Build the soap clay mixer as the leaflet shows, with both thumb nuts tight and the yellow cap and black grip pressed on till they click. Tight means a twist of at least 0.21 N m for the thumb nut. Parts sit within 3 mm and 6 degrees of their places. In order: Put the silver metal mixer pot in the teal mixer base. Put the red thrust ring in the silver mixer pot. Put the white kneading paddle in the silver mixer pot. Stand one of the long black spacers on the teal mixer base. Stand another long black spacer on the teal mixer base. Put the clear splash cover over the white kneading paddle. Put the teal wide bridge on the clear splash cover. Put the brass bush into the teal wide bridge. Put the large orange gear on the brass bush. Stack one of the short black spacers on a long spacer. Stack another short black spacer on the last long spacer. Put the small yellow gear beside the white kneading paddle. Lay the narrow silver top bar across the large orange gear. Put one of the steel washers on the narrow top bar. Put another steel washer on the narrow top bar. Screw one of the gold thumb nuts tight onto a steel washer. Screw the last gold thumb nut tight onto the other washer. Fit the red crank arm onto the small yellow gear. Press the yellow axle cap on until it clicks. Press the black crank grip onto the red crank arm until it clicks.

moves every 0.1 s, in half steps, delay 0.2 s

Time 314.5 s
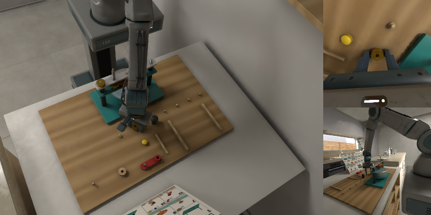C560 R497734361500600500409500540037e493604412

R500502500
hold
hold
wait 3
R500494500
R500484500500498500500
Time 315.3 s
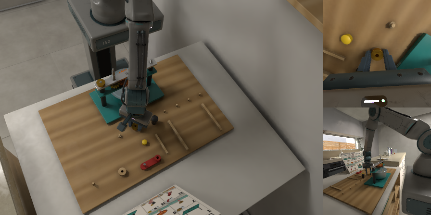C560 R497734361500600500409500540029e493604412

R500468500500494500500
R498456501500490500500
R499440503500488500500
R501424502500486500500
R500414500500484500500
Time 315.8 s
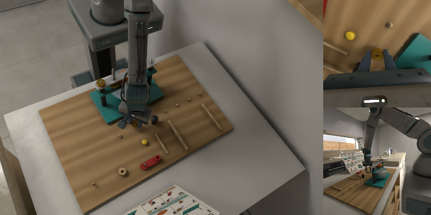C560 R497727362500600499407500536029e492600415

R500412500500482500500
R502412503500478500500
R507416510501472502500
R511430517501468502500
R513450520500466500500
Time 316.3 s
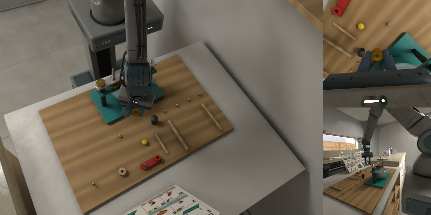C560 R497703362500600499402501518029e487588426

R514470524502464499500
R516482528502464499500
R517490529500464500500
R516490528500466500500
R516490528500466500500
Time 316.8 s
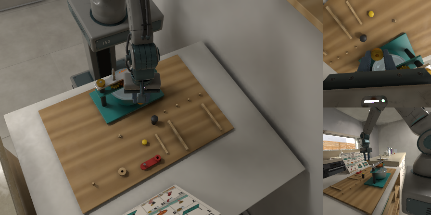C560 R501693368501600500401501485029e483581435

R516490528500466500500
R517490529500464500500
R516490530500464500500
R516490528500464500500
R516490528501466502500
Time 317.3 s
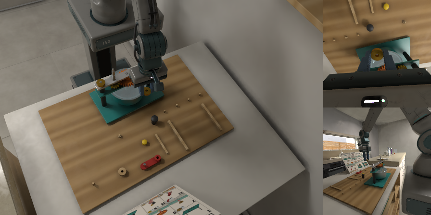C560 R506691376501600499411500454029e481578440

R517488529501466502500
R517488529502464499500
R516490528502464499500
R515490526500466500500
R517490529500466500500
